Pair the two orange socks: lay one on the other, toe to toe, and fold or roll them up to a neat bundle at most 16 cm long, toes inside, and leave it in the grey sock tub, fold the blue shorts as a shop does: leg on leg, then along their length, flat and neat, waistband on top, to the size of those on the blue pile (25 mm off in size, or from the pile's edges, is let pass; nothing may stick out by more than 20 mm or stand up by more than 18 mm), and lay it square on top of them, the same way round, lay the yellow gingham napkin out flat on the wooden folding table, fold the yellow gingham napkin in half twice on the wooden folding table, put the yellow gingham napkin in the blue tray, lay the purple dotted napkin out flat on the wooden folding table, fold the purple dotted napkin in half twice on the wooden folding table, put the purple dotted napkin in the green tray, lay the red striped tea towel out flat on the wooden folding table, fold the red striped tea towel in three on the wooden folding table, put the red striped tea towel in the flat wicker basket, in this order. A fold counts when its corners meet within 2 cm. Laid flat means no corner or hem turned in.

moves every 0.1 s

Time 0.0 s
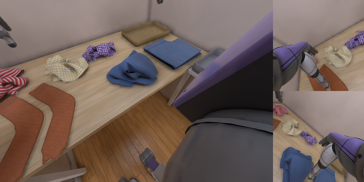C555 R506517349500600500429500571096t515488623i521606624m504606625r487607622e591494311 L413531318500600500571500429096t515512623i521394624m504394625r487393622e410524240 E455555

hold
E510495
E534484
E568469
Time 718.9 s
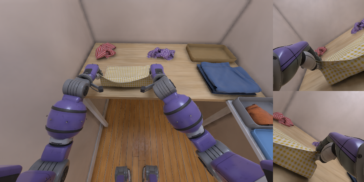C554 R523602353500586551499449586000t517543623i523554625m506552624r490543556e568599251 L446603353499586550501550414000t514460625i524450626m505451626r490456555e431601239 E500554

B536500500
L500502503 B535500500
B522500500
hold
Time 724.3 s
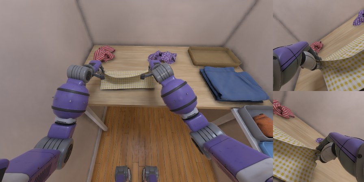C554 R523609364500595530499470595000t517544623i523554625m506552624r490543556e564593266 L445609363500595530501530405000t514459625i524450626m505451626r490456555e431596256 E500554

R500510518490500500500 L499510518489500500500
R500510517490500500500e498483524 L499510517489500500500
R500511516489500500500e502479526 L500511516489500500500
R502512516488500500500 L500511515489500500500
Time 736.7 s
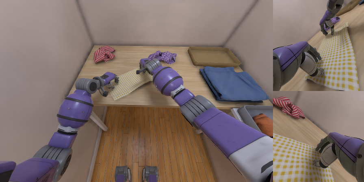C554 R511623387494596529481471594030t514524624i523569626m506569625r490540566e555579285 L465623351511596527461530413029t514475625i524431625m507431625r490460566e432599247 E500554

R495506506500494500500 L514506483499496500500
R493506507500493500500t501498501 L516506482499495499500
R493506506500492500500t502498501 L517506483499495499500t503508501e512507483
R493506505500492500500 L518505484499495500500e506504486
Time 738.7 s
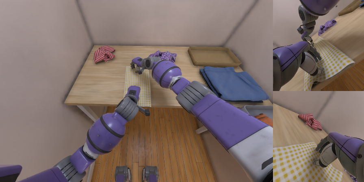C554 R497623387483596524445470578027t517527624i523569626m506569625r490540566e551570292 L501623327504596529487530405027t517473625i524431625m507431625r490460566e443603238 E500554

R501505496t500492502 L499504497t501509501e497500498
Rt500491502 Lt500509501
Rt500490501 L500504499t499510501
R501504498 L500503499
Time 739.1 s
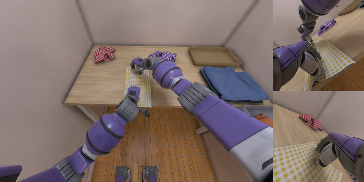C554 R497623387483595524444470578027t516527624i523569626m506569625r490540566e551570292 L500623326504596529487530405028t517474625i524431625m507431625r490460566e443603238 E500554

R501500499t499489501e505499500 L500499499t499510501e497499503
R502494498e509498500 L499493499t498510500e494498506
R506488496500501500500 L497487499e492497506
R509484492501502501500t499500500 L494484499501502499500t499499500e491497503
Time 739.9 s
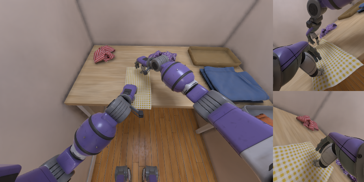C554 R506616380483595526449468580031t515523625i523569626m506569625r490540566e567575285 L495616325507594532482533407031t515476624i524431625m507431625r490460566e433601238 E500554

R523496483501503501500 L486496497502504499500
R523496483501503501500 L486496496503504499500
R523496483501503501500 L486497496503505499500
R522495484501503501500 L486497497502505499500
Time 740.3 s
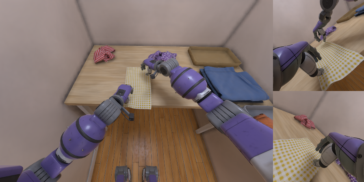C554 R516614373483594529453466581030t515524624i523569626m506569625r490540566e578579277 L489615323510593535476537410030t515476624i524431625m507431625r490460566e424599236 E500554

R522496484501503500500 L485496497502504499500
R522496484502503501500 L486496497502504500500
R523496484502503501500 L486496497503505500500
R522496484501503501500 L486496497503505499500
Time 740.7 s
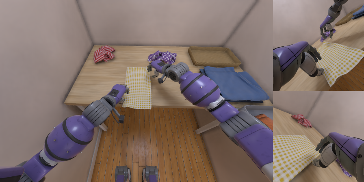C554 R526612366483593533457463583030t515524624i523569626m506569625r490540566e587580269 L483612322513592538470540414030t515476624i524431625m507431625r490460566e414594234 E500554

R518496487501503501500 L488498497502504499500
R513498491 L492498498
R507499495500501500500 L496499499500501500500
hold
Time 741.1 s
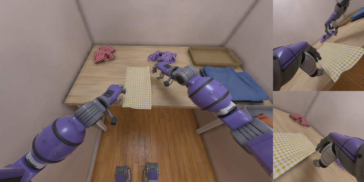C554 R532610362484593534460462584030t515524624i523569626m506569625r490540566e592580264 L480611321515591539467542415030t515476624i524431625m507431625r490460566e409591232 E500554

hold
hold
B499499500
B491495500
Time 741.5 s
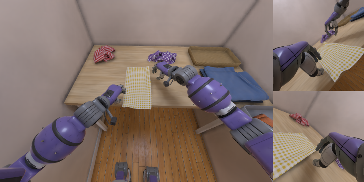C554 R532611361484593534460462584030t515524624i523569626m506569625r490540566e592580264 L480612321515591539467542415030t515476624i524431625m507431625r490460566e409591232 E500554

B479487501
L501499497501500500500 B467479502
R503498496 B463477502
L501499499 B467479501
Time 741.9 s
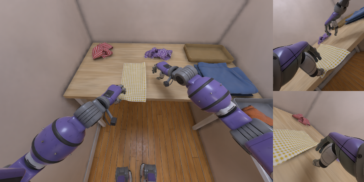C554 R532610362484593534460462584030t515524624i523569626m506569625r490540566e591580266 L479611321515591540467542416030t515476624i524431625m507431625r490460566e407591234 E500554

B481488501
hold
hold
hold
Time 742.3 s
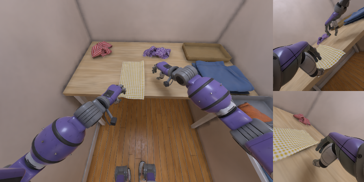C554 R532611361484593534460462584030t515524624i523569626m506569625r490540566e593580263 L480612321516591539467542416030t515476624i524431625m507431625r490460566e409591231 E500554

hold
hold
hold
hold
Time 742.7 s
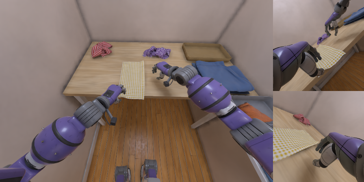C554 R532611362484593534460462584030t515524624i523569626m506569625r490540566e592580264 L480612321516591539467542416030t515476624i524431625m507431625r490460566e409591232 E500554

hold
Le511508492
Le523515483
Le529517480
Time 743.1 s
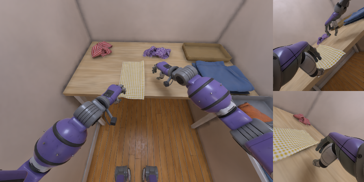C554 R532610362484593534460462584030t515524624i523569626m506569625r490540566e592580264 L480611321516591539467542416030t515476624i524431625m507431625r490460566e413594228 E500554

Le531516481
Le534515482
Le529511485
hold
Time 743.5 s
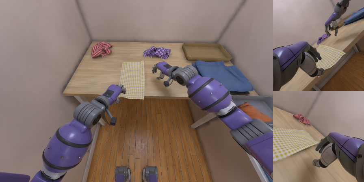C554 R532610362484593534460462584030t515524624i523569626m506569625r490540566e592580264 L480612321516591539467542416030t515476624i524431625m507431625r490460566e426600221 E500554

hold
hold
Re495506498
Re486514494
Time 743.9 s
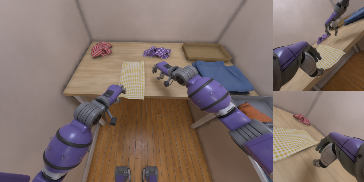C554 R532611361484593534460462584030t515524624i523569626m506569625r490540566e592581263 L480612321516591539467542416030t515476624i524431625m507431625r490460566e427600221 E500554

Re479520491
Re476520491
Re473520492
Re472518493
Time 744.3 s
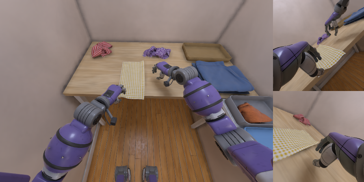C554 R532611362483593534460462584030t515524624i523569626m506569625r490540566e582590260 L480612321516591539467542416030t515476624i524431625m507431625r490460566e427600221 E500554

Re479513495
hold
hold
hold
hold
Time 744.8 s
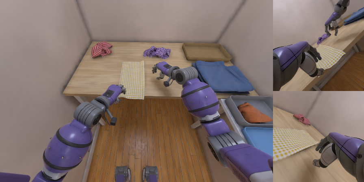C554 R532611361484593534460462584030t515524624i523569626m506569625r490540566e577593258 L480612321516591539467542416030t515476624i524431625m507431625r490460566e427600221 E500554

R496500493502501501500t500495500i500505500m500505500 L499501500502499499500t500505500i500494500m500494500
R491500484504502501500t500490500i500511500m500511500 L497502499504499499500t500511500i500488500m500488500
R486502473506504502500t500489500i500511500m500511500 L495503498505498498500t500511500i500489500m500489500
R481502466508505503500 L493504498507497498500
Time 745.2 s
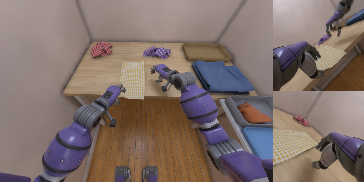C554 R529611355483590539463457583049t515515625i524579626m506579626r490540566e574597250 L478612321516588544469547417050t515485624i524421625m507421625r490460566e427600217 E500554

R480502464509505503500 L494505498508497497500
R480502463510505503500 L493505498508497497500
R479503463510505504500 L493505499508496498500
R480503464509505504500e478506451 L493504499508496498500
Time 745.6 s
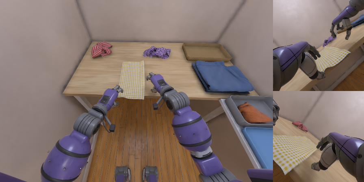C554 R520611340482583553472444578054t515512624i524581626m506582626r490540566e564603229 L476614321517582555475557422054t515488624i524419625m507419625r490460566e430599209 E500554

R481504466508505503500e484501456 L494505499508497498500
R481505468508504502500e479498457 L495507499507497498500
R482509474506503502500e475497462 L496509500505498498500
R486512481504502502500 L496511501504498498500
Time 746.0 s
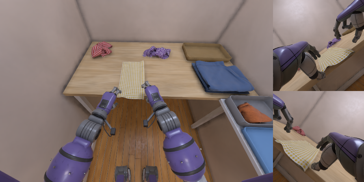C554 R512613327483576563479435573054t515512624i524581626m506582626r490540566e555603211 L473616321517575563480566427055t515488624i524419625m507419625r490460566e433599204 E500554

R489517488502501501500 L498514502
R492520493 L500516503
R493521496 L500516505
R494519498 L500515506
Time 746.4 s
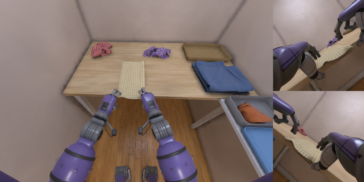C554 R508621323482574565481433572054t515512624i524581626m506582626r490540566e549602205 L473623322517574565481567428055t515488624i524419625m507419625r490460566e435600204 E500554

R495515501 L500512508
R496512504 L500510511
R498509509 L500507514
R500507512e504504513 L500506516
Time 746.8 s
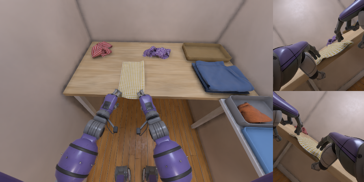C554 R507627325482574564481433572054t515512624i524581626m506582626r490540566e547602207 L473627327517574565481567428055t515488624i524419625m507419625r490460566e436601208 E500554

R501504510 L500504514
R501504507 L500503510
hold
L500500501
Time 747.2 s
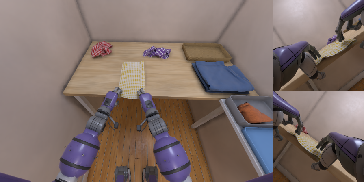C554 R507628328482574565481433572054t515512624i524581626m506582626r490540566e548603211 L473629331517574565481567428055t515488624i524419625m507419625r490460566e436602212 E500554

R500500500 L500500500
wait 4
R500499501 L499501501
hold
L500500500
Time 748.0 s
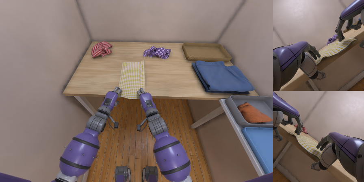C554 R507628328482574564481433572054t515512624i524581626m506582626r490540566e548603211 L473629331517574565481567428055t515488624i524419625m507419625r490460566e436602213 E500554

hold
hold
R499501504 L500502500
R499502508 L500505500
R498501510 L500506500
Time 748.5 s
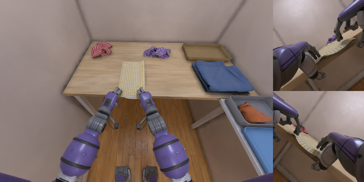C554 R507628330482574565481433572054t515512624i524581626m506582626r490540566e548604213 L473630331517574565481567428055t515488624i524419625m507419625r490460566e436602213 E500554

R498501509 L500504500
R498502509 L500504500
R499501509 L500505500
R499501506
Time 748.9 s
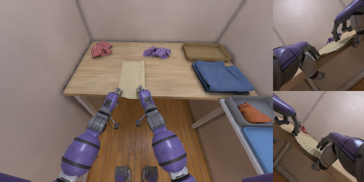C554 R506629334482574565481433572054t515512624i524581626m506582626r490540566e547604217 L473631331517574565482568429056t515488624i524418625m507417625r490460566e437602213 E500554

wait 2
Lm499501500
Rt500504500i500497500m500497500 Lt500496500i500503500m499503500
R500499499t500509500i500492500m500491500 L500501500t500491500i500509500m500508500
R500497498t500504500i500495500m500494500 L500500500t500489500i500512500m500512500
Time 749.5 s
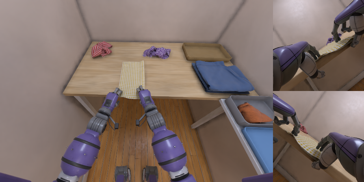C554 R506628334482574564481433572043t515517625i524576626m506576626r490540566e547604217 L473631331517573566482568429047t515482624i524420625m506420626r490460566e437602213 E500554

R500497497t500506499i500497499m500497499r500500499 L501500499t500496500i500512500m500512500
R500497497t500501500i500497500m500498500r500500499 L501500498t500497500i500499500m500500499
R499497497t500504500i500495500m500495500r501500500 L501501498t500498500
R499497497t500503500r500500501 L501500499t500497500
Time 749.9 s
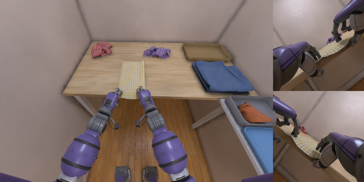C554 R506627333482574564481433572035t515521624i523571625m506571625r490540566e547604216 L473630331517574565481567428041t515477624i524421626m506422625r490460566e437602212 E500554

Rt500504500i500497500 Li500506500m500505500
Rt500507499i500496499m500497499r500500499 Lt500499500i500503500m500502500
R500500500t500501500i500499500m500499500r500500499 Li500506499m500504500
Rt500503500i500498500m500498500 Li500506499m500505500
